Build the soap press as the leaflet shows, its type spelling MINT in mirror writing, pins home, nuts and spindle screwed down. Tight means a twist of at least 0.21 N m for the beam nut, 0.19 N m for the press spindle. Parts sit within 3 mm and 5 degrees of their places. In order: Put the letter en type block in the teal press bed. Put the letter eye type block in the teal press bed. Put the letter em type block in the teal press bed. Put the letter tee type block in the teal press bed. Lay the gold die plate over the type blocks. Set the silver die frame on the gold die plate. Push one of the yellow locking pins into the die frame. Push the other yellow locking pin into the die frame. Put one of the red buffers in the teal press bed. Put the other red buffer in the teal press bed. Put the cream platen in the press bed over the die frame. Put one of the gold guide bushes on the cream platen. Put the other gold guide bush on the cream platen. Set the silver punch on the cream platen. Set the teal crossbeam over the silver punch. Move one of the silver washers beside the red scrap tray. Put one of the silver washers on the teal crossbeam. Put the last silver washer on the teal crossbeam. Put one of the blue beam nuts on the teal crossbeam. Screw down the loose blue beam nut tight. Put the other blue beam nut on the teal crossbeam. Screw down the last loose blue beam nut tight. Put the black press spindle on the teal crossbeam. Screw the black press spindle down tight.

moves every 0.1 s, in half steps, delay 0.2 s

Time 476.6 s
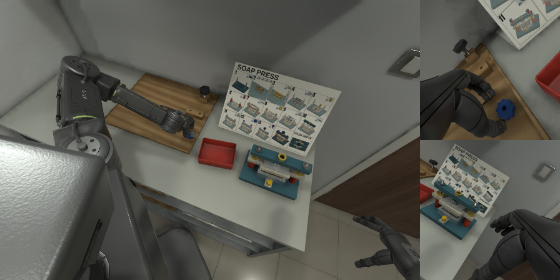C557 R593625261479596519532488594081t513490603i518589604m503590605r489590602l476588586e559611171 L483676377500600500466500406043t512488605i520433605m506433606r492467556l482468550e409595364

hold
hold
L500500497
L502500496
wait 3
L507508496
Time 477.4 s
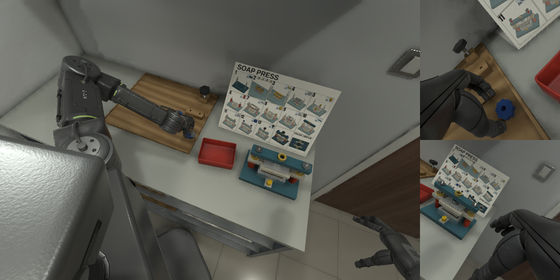C557 R593625261479596519532488594081t513490603i518589604m503590605r489590602l476588586e559611171 L484676377500600500466500406043t512488605i520433605m506433606r492467556l482468550e410595364

L511518495
L511526495
L506526494t500496500i500502501m500503500
L502520496t500491500i500508501m500509500
L500512497t500487500i500512500m500513500
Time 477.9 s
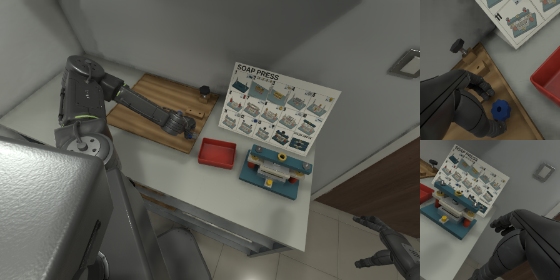C557 R593625261479596519532488594081t513490603i518589604m503590605r489590602l476588586e559611171 L485679376500600500466500406043t512488605i520433605m506433606r492467556l482468550e412596366

L500506497499500499500t500492500m500509500
Lt501495499i500503499m500502499r500500499
L499502499t501489497i499503499m499503498r500500498l501499498
Lt502482495i499506498m499506497r500500497
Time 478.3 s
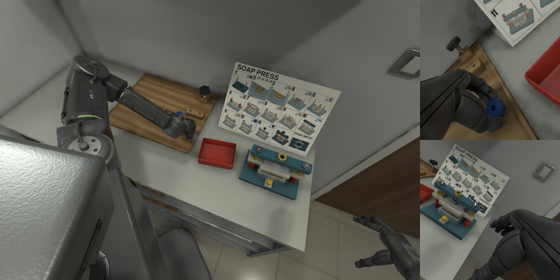C557 R593625261479596519532488594081t513490603i518589604m503590605r489590602l476588586e559610171 L485681376500600500466500406028t512481605i520441606m506441606r492467556l482468550e414596366

Li499507498l501500498
Lt502483495i499510498m500509497r500500498l500500498
L499498499r500500498l500500498
L499490499r500500498l500500498
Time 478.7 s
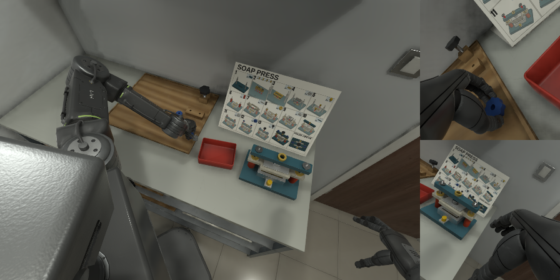C557 R593625261479596519532488594081t513490603i518589604m503590605r489590602l476588586e559611171 L486681376500600499466500406026t513479604i520440605m505441605r492466553l483467548e414597366

L503476497r500500498l500500498
L514454489500504500500
L530436477500506500500t500488497i499507498m500506498r500500498l500499498
L553424460500510500500r500499498
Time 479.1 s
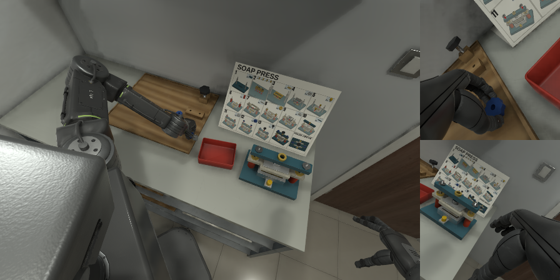C557 R593625261479596519532488594081t513490603i518589604m503590605r489590602l476588586e559611171 L486680376500600500466500406026t513479604i520441606m505441605r492467551l482467545e414596366

L573418447500512500500
L592416437500514500500t501486497r500499499l500499499
L602418433500516500500t501484496i499508498m500507498r500499499e600486529
L609422432500516500500t501483495i499509498m500508497e617472530
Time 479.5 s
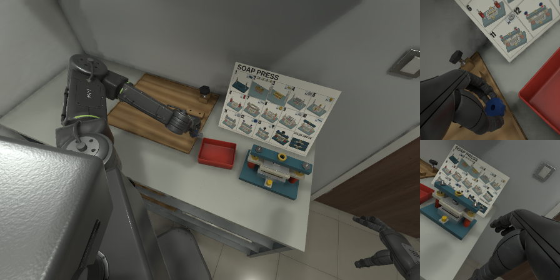C557 R593625261479596519532488594081t513490603i518589604m503590605r489590602l476588586e559611171 L492670371500600499462500407026t512480604i520441605m505441605r492466549l482466544e416595367

Re500500500 L611424433500516500500e631448524
L613426439500516500500r500499499e637432513
L619428445501514499500e640428502
L621432451500514500500e642420486
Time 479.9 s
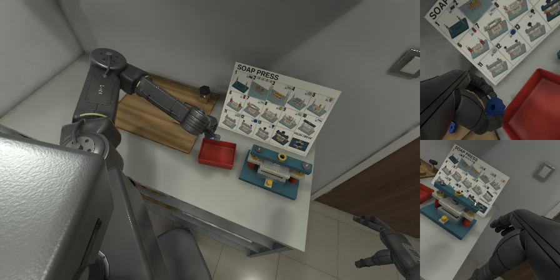C557 R593625261479596519532488594081t513490603i518589604m503590605r489590602l476588586e559610171 L509658361500600499455499411026t512479604i521441605m505441605r492465548l482465543e432592371

L626434455500512500500e638412474
L628438458500512500500e632418462
L630440459501512499500e626422452
L628446458501512499500e619436445
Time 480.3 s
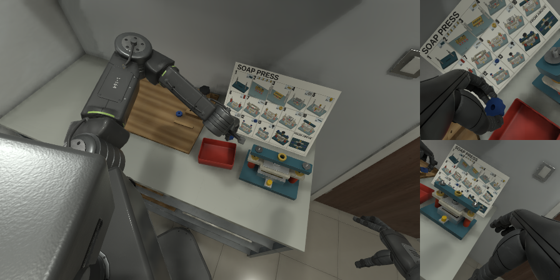C557 R593625261479596519532488594081t513490603i518589604m503590605r489590602l476588586e559610171 L528648352499600499448499415026t512479604i521441605m505441605r492464547l482465543e453580370

L627450454501510499500e613454442
L627458448500508497500e612474438
L630464442500508497500e612488432
L630474437
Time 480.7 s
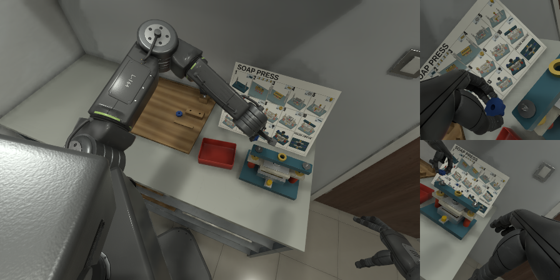C557 R593625261479596519532488594081t513490603i518589604m503590605r489590602l476588586e559610171 L548639346499600500443499418026t512479604i521441605m505441605r492464547l482465543e472569362

L629486430
L623496427499504499500e611510405
L616504425e603512399
L601510429500502497500
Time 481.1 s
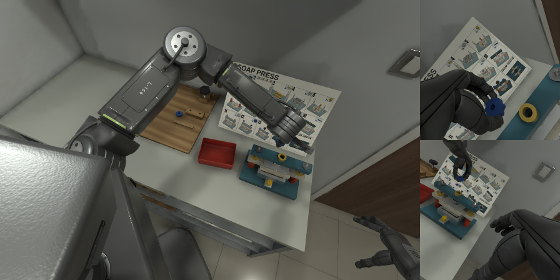C557 R593625261479596519532488594081t513490603i518589604m503590605r489590602l476588586e559610171 L569634337499600500441499420026t512479604i521441605m505441605r492464547l482465543e490568351

L582518438
L555526456
L529530475
L510524490
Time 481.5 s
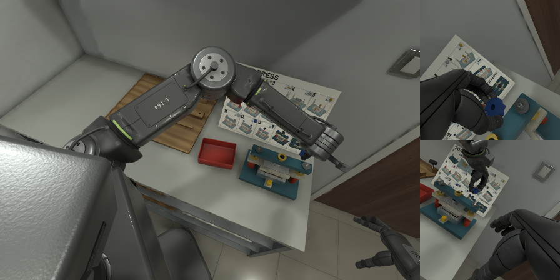C557 R594625261479596519532488594081t513490603i518589604m503590605r489590602l476588586e559610171 L586636325499600500440499420026t512479604i521441605m505441605r492464547l482465543e504570336

Lt502486497i498508498m501507498
Lt502488497i498507498m501506498
hold
hold
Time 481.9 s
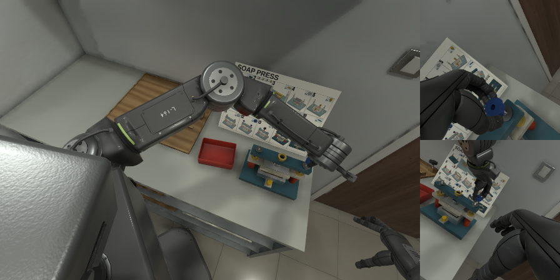C557 R593625261479596519532488594081t513490603i518589604m503590605r489590602l476588586e559610171 L590639322499600500440500420026t512479604i521441605m505441605r492464547l482465543e508574332

Lt501487497i499507499
hold
L496500504
L494500506
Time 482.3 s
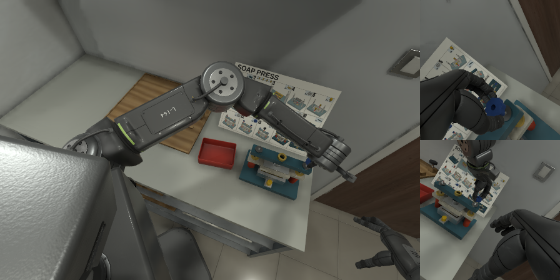C557 R593625261479596519532488594081t513490603i518589604m503590605r489590602l476588586e559610171 L590640322500600500440500420026t513480604i520441605m506441605r492464547l482465543e508574332

hold
L494498503
hold
hold
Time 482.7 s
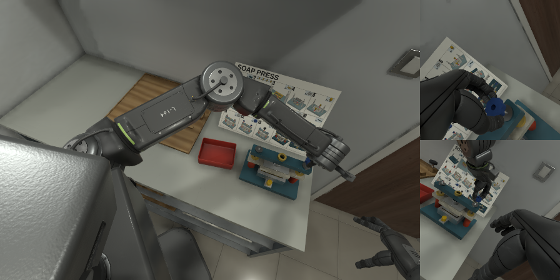C557 R593625261479596519532488594081t513490603i518589604m503590605r489590602l476588586e559610171 L590640322500600500440500420026t513480604i520441606m506441605r492464547l482465543e508574333

hold
L497500500
hold
L499504501
L499504501
L497504500
L497504500
L496504498
